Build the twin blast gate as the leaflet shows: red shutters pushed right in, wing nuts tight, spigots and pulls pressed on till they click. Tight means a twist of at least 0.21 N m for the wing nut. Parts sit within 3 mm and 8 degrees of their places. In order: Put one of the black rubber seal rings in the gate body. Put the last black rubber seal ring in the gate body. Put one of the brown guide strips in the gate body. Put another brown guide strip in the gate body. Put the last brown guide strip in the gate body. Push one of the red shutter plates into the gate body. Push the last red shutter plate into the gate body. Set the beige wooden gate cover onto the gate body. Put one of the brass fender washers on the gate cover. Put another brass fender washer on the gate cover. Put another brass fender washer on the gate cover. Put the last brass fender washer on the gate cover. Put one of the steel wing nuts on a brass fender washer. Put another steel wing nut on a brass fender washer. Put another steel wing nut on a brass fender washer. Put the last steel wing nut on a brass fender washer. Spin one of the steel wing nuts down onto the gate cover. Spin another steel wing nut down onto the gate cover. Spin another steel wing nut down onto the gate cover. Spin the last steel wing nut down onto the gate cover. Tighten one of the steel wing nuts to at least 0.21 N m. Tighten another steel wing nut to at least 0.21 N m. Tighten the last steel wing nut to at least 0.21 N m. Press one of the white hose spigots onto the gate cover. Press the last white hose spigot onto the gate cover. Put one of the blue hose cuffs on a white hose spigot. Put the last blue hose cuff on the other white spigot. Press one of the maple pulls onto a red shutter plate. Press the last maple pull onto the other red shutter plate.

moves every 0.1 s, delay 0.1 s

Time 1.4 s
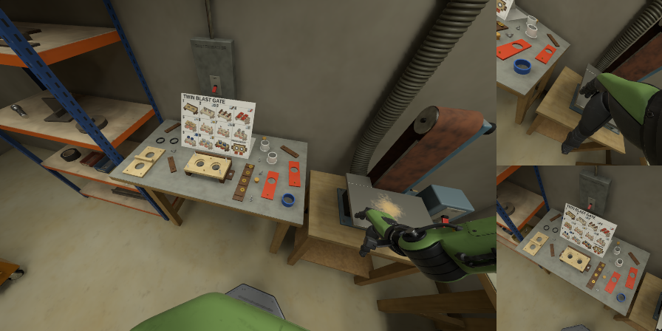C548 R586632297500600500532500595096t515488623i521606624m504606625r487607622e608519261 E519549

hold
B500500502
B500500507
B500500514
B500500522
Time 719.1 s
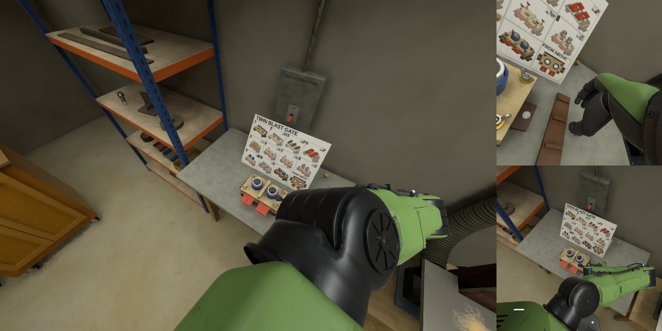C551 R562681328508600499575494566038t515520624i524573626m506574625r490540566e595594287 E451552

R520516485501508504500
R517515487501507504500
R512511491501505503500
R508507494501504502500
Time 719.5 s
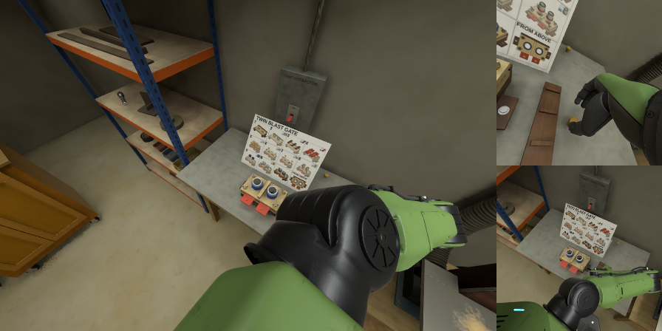C551 R570688322502600500583498556038t515520624i524573626m506574625r490540566e597592283 E451552

R504504496
R501501498
R500500499500500500500
hold
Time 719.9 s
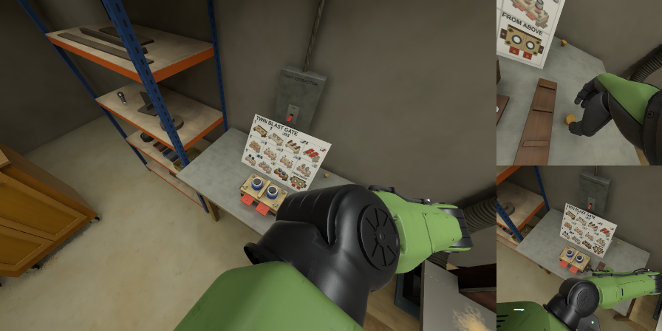C551 R572690320500600500585500553038t515520624i524573626m506574625r490540566e597592281 E451552

hold
R498497498
R497495497
R498496498
hold
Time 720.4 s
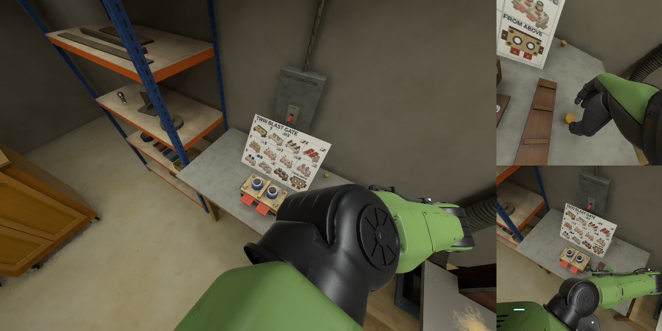C551 R572689319500600500585500553038t515520624i524573626m506574625r490540566e598591281 E451552

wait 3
R500501500
R500506500e500506500
R500514499e500514501
R500520499e501520501
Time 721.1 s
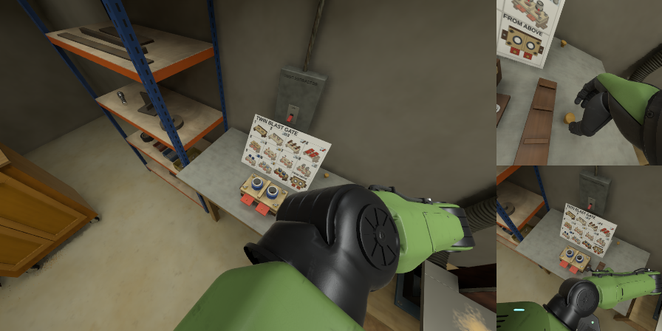C551 R572689319500600500585500553038t515520624i524573626m506574625r490540566e598591281 E451552

R500520500e500520500
R500516500e500516500
hold
hold
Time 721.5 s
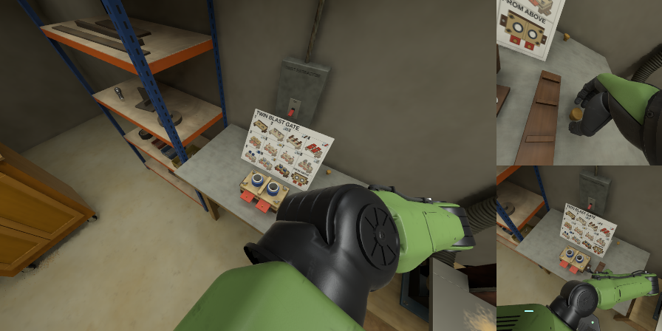C551 R572689319500600500585500553038t515520624i524573626m506574625r490540566e598591281 E451552

hold
hold
hold
Rt500504500i500495500m500496500
hold
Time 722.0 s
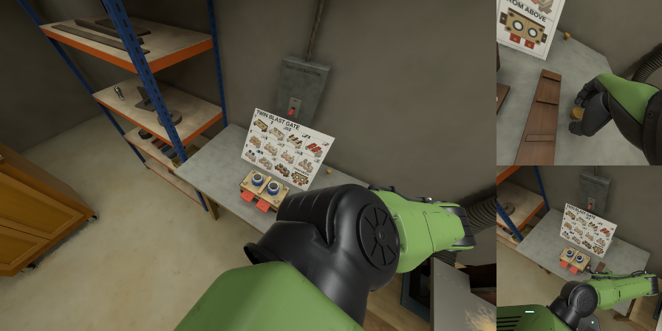C551 R572689319500600500585500553038t515520624i524573626m506574625r490540566e598591281 E451552

Rt500504500i500494500m500496500
Rt500504500i500494500m500496500
Ri500494500m500496500
Rt500503500i500494500m500496500
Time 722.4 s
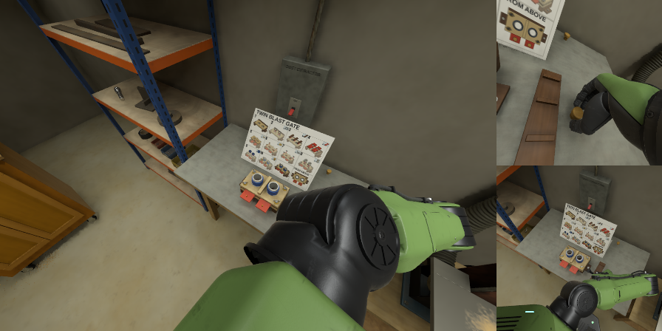C551 R572689319500600500585500553028t515525624i524567626m506569625r490540566e598591281 E451552

Rt500503500i500494500m500496500
Rt500504500i500494500m500496500
Rt500499500i500499499m500496500
Rm500496500
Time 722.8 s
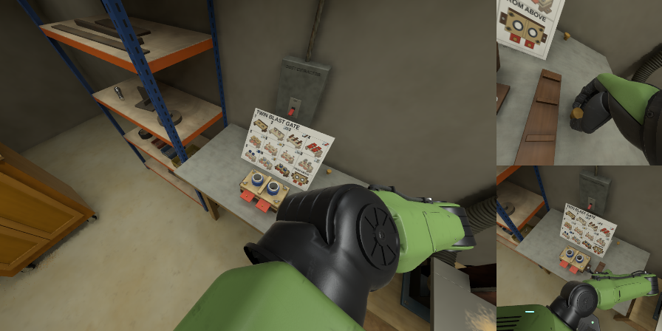C551 R572689319500600500585500553020t515527624i524561626m506564625r490540566e598591281 E451552

Rt500499500m500496500
Rm501495500
Rt500504499m500500499
Rt500509499i499498500m500499499r500500498
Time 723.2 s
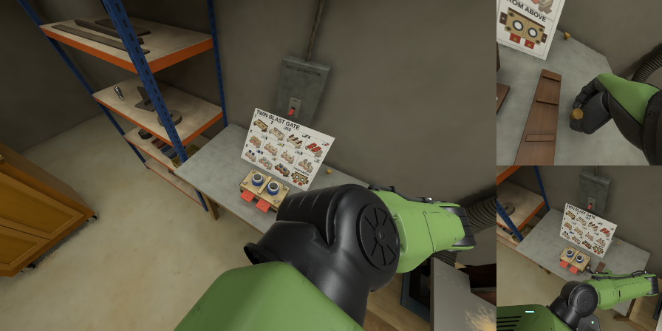C551 R572689319500600500585500553020t515525624i524561625m506561625r490540566e598591281 E451552

Rt500510498r500500497
Rt500507499i499497500m500497499r500500497
Ri500495499m500495499r500500497
Rm500495498r500500497
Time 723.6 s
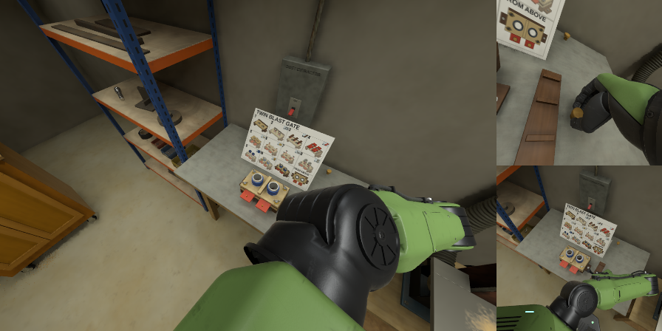C551 R572689319500600500585500553018t515528624i523561626m506562625r490540564e598591281 E451552

Rr500500497
Rt501507498i499497499r500500497
hold
R499499500
